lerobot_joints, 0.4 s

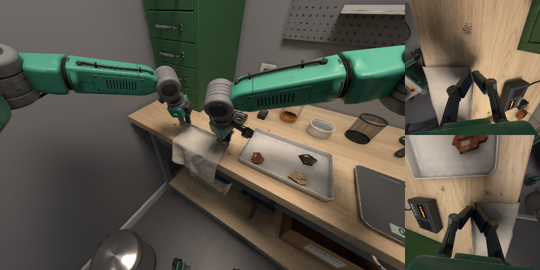R joints 106 7 70 94 -95 -79 39, 526 -23 46, 32 -17 -93, -69 64 -35, 3. L joints 103 29 70 92 -92 -59 -37, 612 141 44, 32 -16 -93, 92 -17 34, 3. Torso joints 310. Base. Head 8 42. Camera 128 13 421, 74 10 -67, 13 -99 0
{"right_j1.pos": 105.8, "right_j2.pos": 6.6, "right_j3.pos": 69.8, "right_j4.pos": 93.5, "right_j5.pos": -95.2, "right_j6.pos": -79.3, "right_j7.pos": 38.8, "right_grip.pos": 2, "left_j1.pos": 102.5, "left_j2.pos": 29.5, "left_j3.pos": 70.4, "left_j4.pos": 92.4, "left_j5.pos": -92.5, "left_j6.pos": -59.2, "left_j7.pos": -37.0, "left_grip.pos": 2, "t1.pos": 309.9, "forward.pos": 0.0, "left.pos": 0.0, "turn_left.pos": 0.0, "pan.pos": 7.5, "tilt.pos": 41.5}

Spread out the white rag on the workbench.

{"right_j1.pos": 103.8, "right_j2.pos": 7.2, "right_j3.pos": 66.1, "right_j4.pos": 87.2, "right_j5.pos": -100.5, "right_j6.pos": -76.3, "right_j7.pos": 34.1, "right_grip.pos": 0, "left_j1.pos": 98.1, "left_j2.pos": 23.2, "left_j3.pos": 71.1, "left_j4.pos": 80.6, "left_j5.pos": -94.9, "left_j6.pos": -53.4, "left_j7.pos": -40.4, "left_grip.pos": 0, "t1.pos": 310.3, "forward.pos": 0.0, "left.pos": -0.2, "turn_left.pos": 0.0, "pan.pos": 7.4, "tilt.pos": 41.4}
